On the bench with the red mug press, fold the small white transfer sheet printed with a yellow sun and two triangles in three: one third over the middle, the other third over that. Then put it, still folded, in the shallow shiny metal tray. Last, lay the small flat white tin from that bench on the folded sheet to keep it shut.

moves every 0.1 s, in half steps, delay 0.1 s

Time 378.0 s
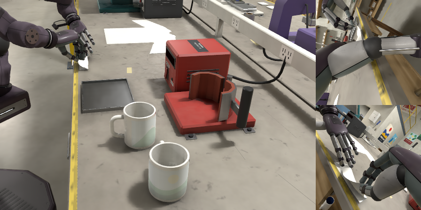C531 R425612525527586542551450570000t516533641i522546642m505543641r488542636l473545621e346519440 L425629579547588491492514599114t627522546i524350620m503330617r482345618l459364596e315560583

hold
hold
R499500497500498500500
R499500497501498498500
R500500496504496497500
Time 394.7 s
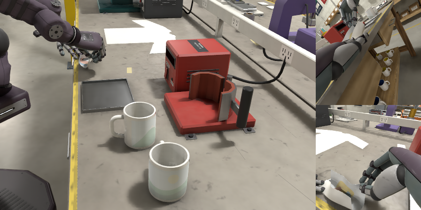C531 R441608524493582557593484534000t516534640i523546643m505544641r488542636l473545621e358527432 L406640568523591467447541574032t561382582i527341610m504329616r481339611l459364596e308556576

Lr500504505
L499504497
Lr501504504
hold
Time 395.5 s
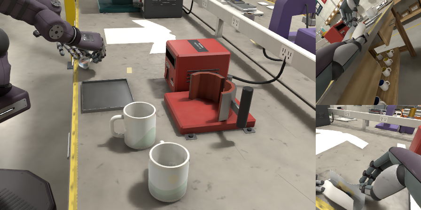C531 R441608524493581558593484534000t516534640i523546643m505543641r488542636l473545621e358527432 L406640568523591467446541574032t561382582i527341610m504329616r481339611l459364596e308556575

R501500494502502501500
R504502488504504502500 L501504498
R506502485506506501500 Lr501504504
R507502483506506501500 L499504497
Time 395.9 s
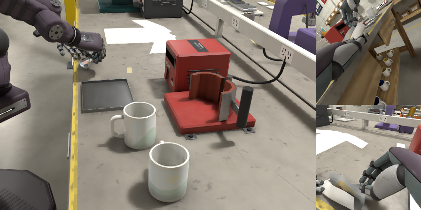C531 R442608523493581559593485532000t516534640i523546643m505543641r488542636l473545621e359527431 L406640568523591467447541574032t561382582i527341610m504329616r482339611l459364596e308556576

hold
L498502499m499506506
hold
Rm500495497
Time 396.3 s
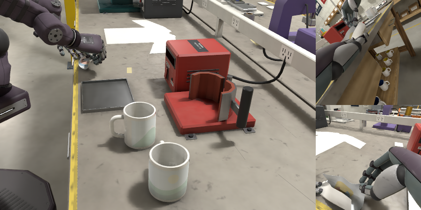C531 R442609522494580560594484530000t517534640i523546643m505543641r488542636l473545621e359528430 L406640568523591467447540574032t561382582i527341610m504329616r482339610l459364596e308556576

Lm499506507
L498504499
Lr501504505
Lm499507507
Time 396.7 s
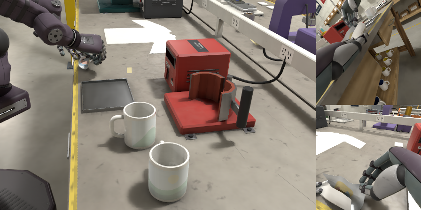C531 R442609522494580560594484530000t517534640i523546643m504543641r488542636l473545621e359528430 L406640568523592467447540574032t561382582i527341610m505329616r482339610l459364596e308556576

hold
R503498499 Lm498507507
R504500502
R505502503 Lr500504505
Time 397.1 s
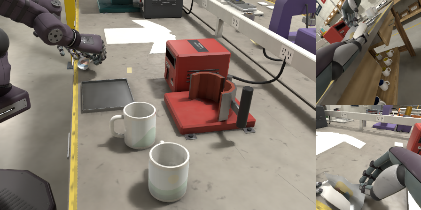C531 R443609522494580560594484530000t516534640i523546643m504543641r488542636l473545621e359528430 L406640568523591467447540574032t561382582i527341610m505329616r482339611l459364596e308556576

R506502505
R504502505502500501500
Lm498507507r500505505
hold
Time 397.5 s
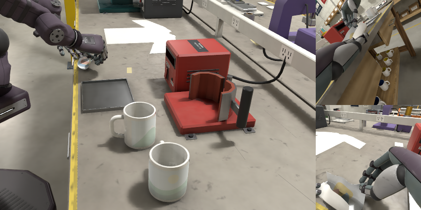C531 R444609523494579561594485530000t516534640i523546643m504543641r488542636l473545621e360529431 L406640568523591467447541574031t561382582i527341610m504329616r482339611l459364596e308556575

Lm498507507
hold
Lr501504504
L498502499m499506507
Rt499510496i498493496m500499498r499504500l500504500
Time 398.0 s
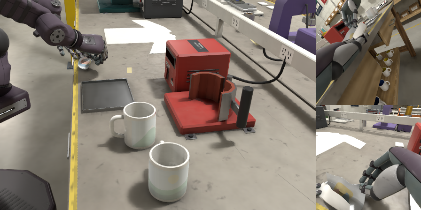C531 R444609523493579561594485530000t516534640i523546643m504543641r488542636l473545621e360529431 L406640568523591467447541574031t561382582i527341610m504330616r481339611l459364596e308556576

Rt499499498i499505498m500509499r500508500l499512501 L498504499
Rt499489499i499512498m500512499r500514500l500517501
Rt499486500i499515499m500517500r500517500l501512500 Lr501503504
Ri499512500l501507499 L498502499
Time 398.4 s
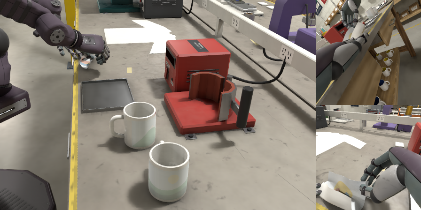C531 R443609523493579561594485530016t515526639i521557641m504556640r487556636l473561621e360529431 L406640568523591467447541574031t561382582i527341610m504329616r482339611l459364596e308556575

Rr500507500l500505499
hold
L499504497r501503503
Ri500499500 Lm499506506
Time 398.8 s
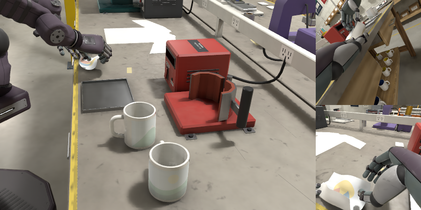C531 R443609523494579561594485530027t515521639i521563641m504562640r487563636l473565621e360529431 L406640568523591467446541574031t561382582i527341610m504329617r482339611l459364596e308556575

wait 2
R502494492498500499500
R503488486 Lm500506506
R505478473496498498500
R505470464495494497500 Lr501503503
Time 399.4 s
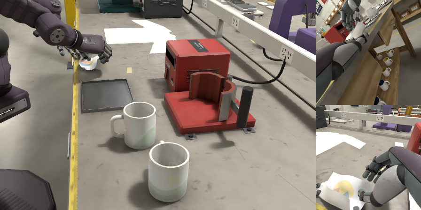C531 R444608522494580560594485530027t515521639i521562641m504562640r487563636l473566621e360528430 L406640568523591467446541574031t561382582i527341610m504329616r482339611l459364596e308556575

R507460456489486494500
R507456452486478493500
R504458453481470490500
R498462456479466489500
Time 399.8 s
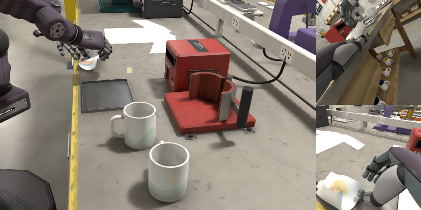C531 R445603516492583555591484538027t515521639i521562641m504562640r487563636l473566621e359529422 L406640568523591467446540574031t561382582i527341610m504329616r482339611l459364596e308556575

R492470464480462487500 Lm499506507
R486476470482460486500
R483482476482460486500
R483486477485460485500
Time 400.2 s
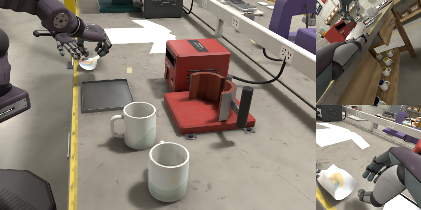C531 R443599510488589544581483556027t515521639i521562641m504562640r487563636l473566621e361532413 L406640568523591467446541574032t561382582i527341610m504329616r482339611l459364596e308556575

R482490479486460484500
R482494479487458482500 Lr500503503
R478496477489458483500
R474496477489458483500e517536459
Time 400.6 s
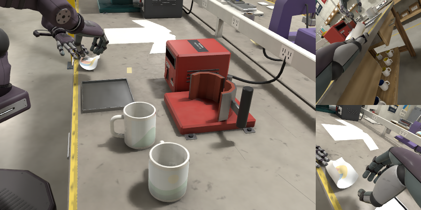C531 R440598506488593534565482574027t515521639i521562641m504562640r487563636l473566621e364536408 L406640568523591467446541574031t561382582i527341610m504329616r482339611l459364596e308556575

R471498478490458484500
R469498477491458482500
R466502478491458482500
R464502479494458481500 Lr500502504
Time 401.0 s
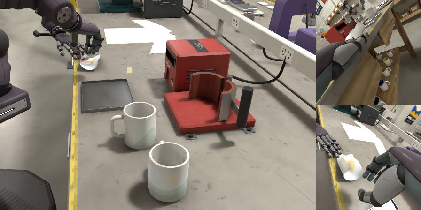C531 R436599502490596526546481587027t515521639i521562641m504562640r487563636l473566621e366541402 L406640568523591467446541574032t561382582i527341610m504329616r482339611l459364596e308556575

R464504483495462484500
R469504486497466485500
R474502489497474489500 Lr500501501
R479502493497480492500 Lr500501500
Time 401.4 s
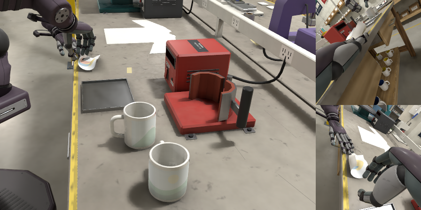C531 R431599499494597522526480595027t515521639i521562641m504562640r487563636l473566621e366544397 L406640568523591467446541574031t561382582i527341610m504329616r481339611l459364596e308556575

hold
hold
hold
R498498499500498500500
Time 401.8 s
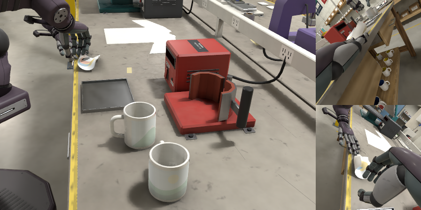C531 R429600499495598521519481596027t515521639i521562641m504562640r487563636l473566621e366545397 L406640568523591467446541574031t561382582i527341610m504329617r481339612l459364596e308556575

hold
Lm500506506r501501499
Rt500501500i500501500 Lr500499497
Rt517509501i501513503m500506503r500501500 Lr500497493
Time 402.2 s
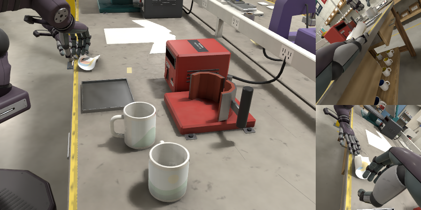C531 R428600499495598521518481596027t515521639i521562641m504562640r487563636l473566621e366545397 L406640568523591467446541574032t561382582i527341610m504329616r482339610l459364596e308556575

Rt545529493i503546500m499529508r499516505l499506501 Lr500499496
Rt558553475i505572486m499570501r497548504l496524501 Lr500501502
Rt541569456i504572473m500588481r496571492l492543495 Lr500500502
Rt501571449m501574467r496571475l489553482 Lm499507507r500500502
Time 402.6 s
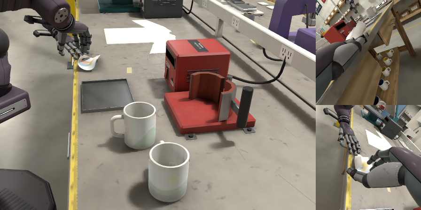C531 R428600499495598521518481596046t577572616i525635630m503632643r484612640l468591622e366545397 L406640568523592467446540574032t561382582i527341610m504329615r482338609l459364596e308556575

Ri501516488r498544477l490545475 Lr500501502
Rt484520487i501510490r499520485l494525481
Rt492504499i501508492r500509491l498510490 Lm499507508
R496500498r500506494
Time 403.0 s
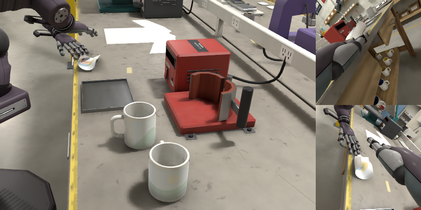C531 R428600499495598521518481596031t563618583i527656614m504671617r482656616l459635598e366545397 L406640568523592467446540574032t561382582i527341610m504329615r482338610l459364596e308556575

R488504501501500498500l500501499
R477508501503500499500 Lr500501502
R461512505504500497500 Lm500508508
R448518509505498498500 Lr500502502
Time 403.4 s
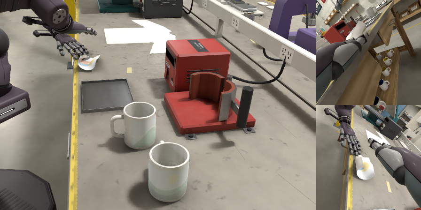C531 R427601499496598521518480596032t561618583i527659610m504671616r482661611l459636596e366545396 L406640568523592467446540574032t561382582i527341610m504329615r482338610l459364596e308556575

R433528512506498497500 Lm500508509
R422538515509498496500
R416548517510498494500 L498504499
R417558520510496494500
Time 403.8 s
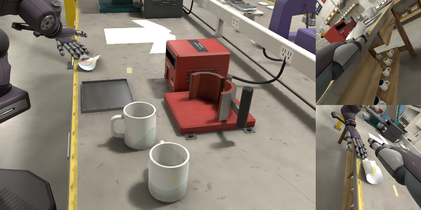C531 R417605501497597524517476596032t561618583i527659610m504671616r482661611l459636596e362543393 L406640568523591467446540574032t561382582i527341610m504329616r482339611l459364596e308556575

R425570522513496493500
R436580523513496493500 Lr500502502
R452590522514496494500
R466594521514496494500
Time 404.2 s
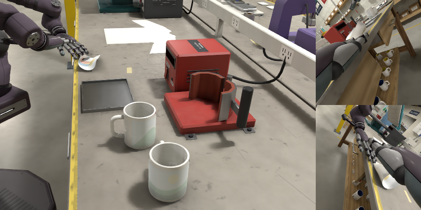C531 R406615505500595530514470594032t561618583i527659610m504671616r482661611l459636596e360542391 L406640568523591467446541574032t561382582i527341610m504329616r482338610l459364596e308556576

R481590519515496497500
R491580518513496498500
R497562514512498499500 Lr500502503
R499546511
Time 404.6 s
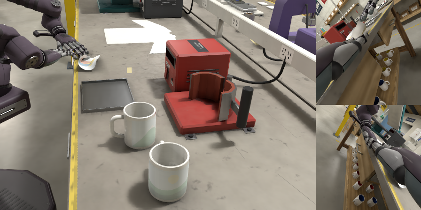C531 R403629508502593537512463592032t561618583i527659610m504671616r482661611l459636596e365549390 L406640568523591467446541574032t561382582i527341610m504329616r482339610l459364596e308556576

R500528504505500498500
hold
Lm499509509
Lr500503503
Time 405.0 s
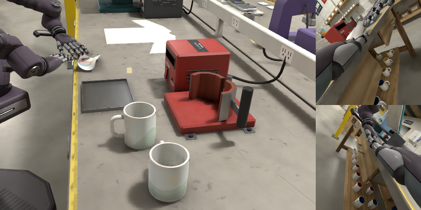C531 R403634510502592540511460591032t561618583i527659610m504671616r482661611l459636596e369554390 L406640568523591467446541574032t561382582i527341610m504329616r482338611l459364596e308556575

hold
hold
R503498499
R504496500500498500500
R509496500
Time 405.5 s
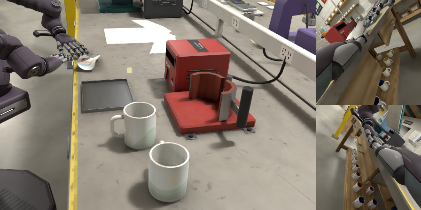C531 R404634510502592540511460591032t561618583i527659610m504671616r482661611l459636596e369554390 L406640568523591467447541574031t561382582i527341610m504329616r482339611l459364596e308556575

R514496498
R521496500500498500500
R525498500
R527500501502498501500 Lm499508508
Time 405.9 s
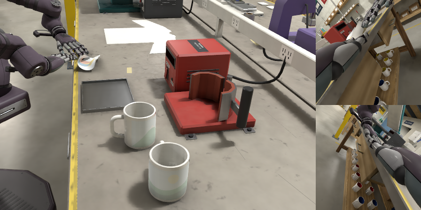C531 R406633510501592540510460591032t561618583i527659610m504671616r482661611l459636596e370556390 L406640568523591467447541574031t561382582i527341610m504329616r482339611l459364596e308556576

R527502501
R525508500503500504500
R521512500502500505500 L498502499
R513518500503502506500
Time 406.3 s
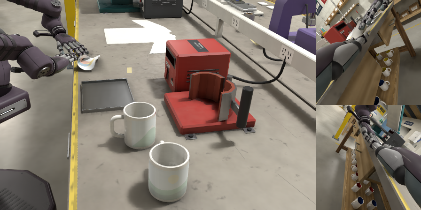C531 R410634510500591540510460591032t561618583i527659610m504671616r482661611l459636596e372561389 L406640568523591467447541574031t561382582i527341610m504329616r482339611l459364596e308556575

R508518502503504506500
R504516502502506505500 L498504499
R499512502503506504500
R499508502501504503500
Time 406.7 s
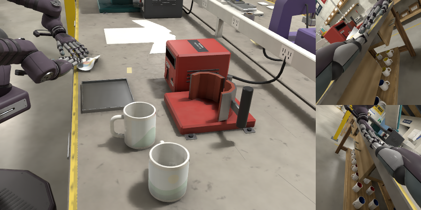C531 R411637511498591542514459590032t561618583i527659610m504671616r482661611l459636596e374563390 L406640568523591467446541574031t561382582i527341610m504329616r482339611l459364596e308556575

hold
L498502499
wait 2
R498502499500502500500 L498504499
R497504501501504503500
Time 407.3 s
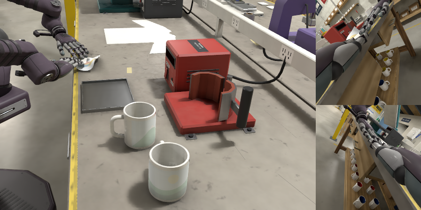C531 R411637511498591542515459590032t561618583i527659610m504671616r482661611l459636596e374563390 L406640568523591467447540574031t561382582i527341610m504330616r482339611l459364596e308556575

R496508503502506505500
R495508504501508507500
R492508507501512507500
R488504510501516507500 L498502499
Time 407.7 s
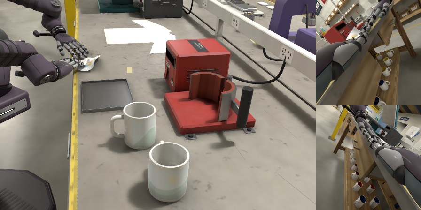C531 R411638511497591542518459589032t561618583i527659610m504671616r482661611l459636596e374563391 L406640568523591467447541574031t561382582i527341610m504330616r482339611l459364596e308556575

R486502513501520507500
R486500513500522504500 L498504499r501502502
R486500513500522504500 Lm500507508
R489498512499522502500 L498504499
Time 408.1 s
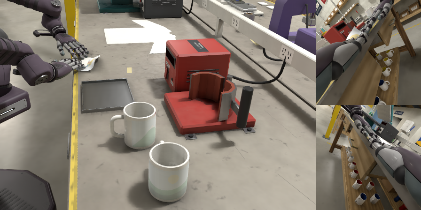C531 R409639514498590543529460587032t561618583i527659610m504671616r482661611l459636596e373553397 L406640568523591467446540574031t561382582i527341610m504330616r482339611l459364596e308556575

R489500512499522502500
R491498513498522499500
R492498511498520499500 Lm499508508r500502503
R493496510498518499500
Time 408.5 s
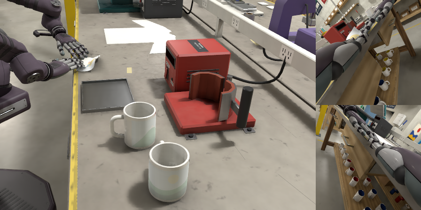C531 R408639516502590543539460583032t561618583i527659610m504671616r482661611l459636596e370545406 L406640568523591467446541574032t561382582i527341610m504329616r482339611l459364596e308556575

R495498506
R495498504500510500500
hold
hold
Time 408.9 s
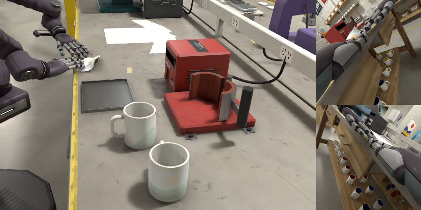C531 R407639518505591542545461580032t561618583i527659610m504671616r482661611l459636596e368540410 L406640568523591467446541574031t561382582i527341610m504329616r482339611l459364596e308556575

hold
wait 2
R498502499
R498504499
R498508499
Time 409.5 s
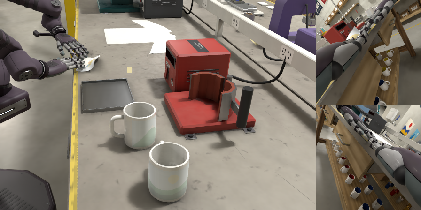C531 R407639518505591542546460580032t561618583i527659610m504671616r482661611l459636596e368540411 L406640568523591467446541574031t561382582i527341610m504329616r482339611l459364596e308556575

R499508497
R499510497 Lr500503502
hold
Rr499498501 Lm499507508
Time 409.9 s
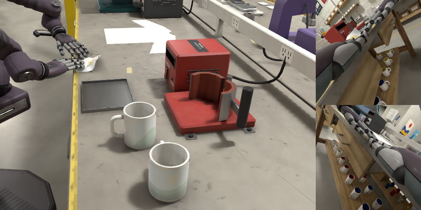C531 R407640518506590542546460579032t561618583i527659610m504671616r482663610l459637595e369541411 L406640568523591467446541574031t561382582i527341610m504329616r482339611l459364596e308556575

Rr499498502
Rr499497502l500499502 Lr500502502
R498504499m500499501r499497503
Rl500498502
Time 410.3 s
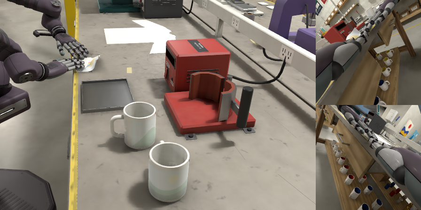C531 R407640518506590543545459579032t561618583i527659610m504671616r482662609l459637595e369541410 L406640568523591467447541574032t561382582i527341610m504329616r482339611l459364596e308556575

Rr499497504
Rm500499501l500498502 L501500498
R499506497l500498502 L500492500r500501503
Rr500497504 L501482503m499508507
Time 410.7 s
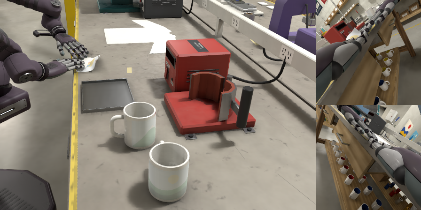C531 R407640518507590543545459579032t561618583i527659610m504671616r482662610l459637595e369541410 L406640568523591467447541574031t561382582i527341610m504329617r482340611l459364596e308556575

Rl500498503 L503468511504502505500r500501501
Rr499496505 L510458519505504503500r500499498
Rl499497503 L532452526509510500500m500502502
L553452528512516495500m501496497
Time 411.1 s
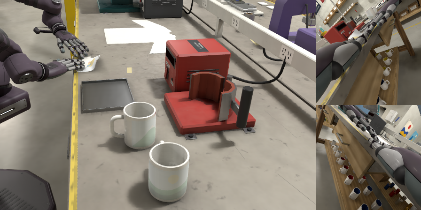C531 R407640518507590543545459579032t561618583i527659610m504671616r482662610l459637595e369542410 L406636570522592468447539575028t561382582i527341610m503337623r482340613l459364596e309554575

Rr499495505 L574462527515524492500m501494495
L584474526519528490500m500494494
Rl500497503 L589484520520530488500
L589490515518532487500
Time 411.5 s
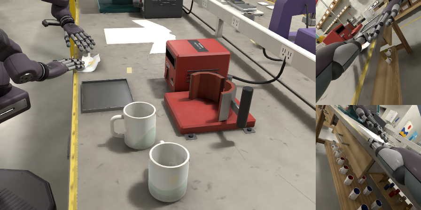C531 R408640518507590543545459579032t561618583i527659610m504670616r482662610l458636596e369542410 L416630574521594472456535583031t561382582i527341610m504331618r482339611l459364596e317553579

Rr500495505 L591494516516534486500
R496508498r500495506 L590496518516534483500
L580504515513530484500
R496506498 L565514509510524485500
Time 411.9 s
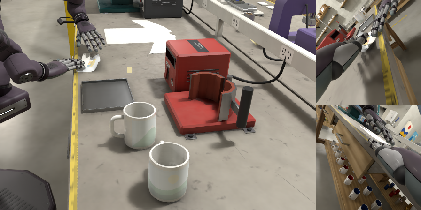C531 R408640518507590543545458579032t561618583i527659610m504670616r482662610l459636596e369542410 L431629578524594477476529593032t561382582i527341610m504329616r482339611l459364596e332558589

L546522504
L527526501504508493500
L513520500502504496500
hold
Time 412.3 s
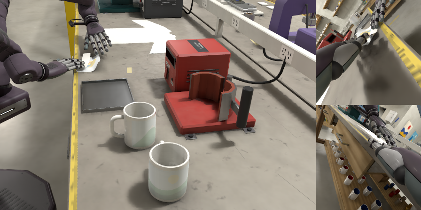C531 R408640518507590543545458579032t561618583i527659610m504670617r482662611l459636596e369542410 L439632579527594478485527595032t561382582i527341610m504329616r482339611l459364596e338562592

hold
Rr500494506
hold
hold
L498504499498500499500
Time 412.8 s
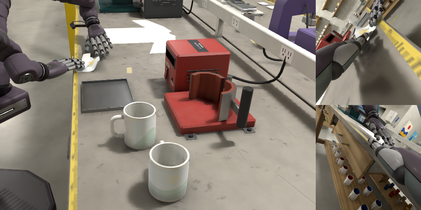C531 R408640518507590543545458579032t561618583i527659610m504670617r482661611l459636596e369542410 L439633579528593478486527595032t561382582i527341610m504329616r482339611l459364596e338562593

Rl499498503 L498510499
L499516497496500498500
L500518496496500498500
Rl500498503 L500514496
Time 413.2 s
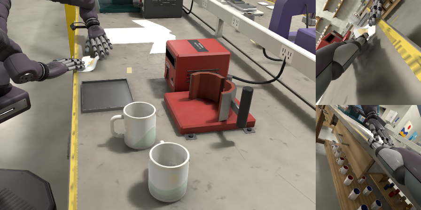C531 R408640518507590543545458579032t561618583i527659610m504670617r482661611l458636596e369542410 L439635579528593476486529595032t561382582i527340609m504329616r482339611l459364596e338564594

hold
Li500501501
Rm500501500r499494507l501498502
L498500499i500502502
